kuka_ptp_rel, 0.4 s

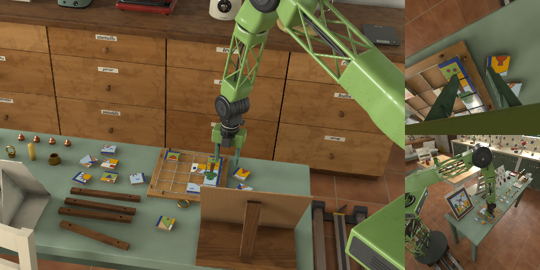R joints -1 65 105 2 10 55, 830 10 41, 0 0 -100, -82 -57 -1, 59. Torso joints 902. Base. Camera -263 1064 1262, 61 -52 -59, -62 -78 5

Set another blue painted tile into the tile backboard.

PTP_REL {A1 1.76, A2 -0.11, A3 5.70, A4 3.01, A5 -5.50, A6 6.95}
GRIP(59.7)
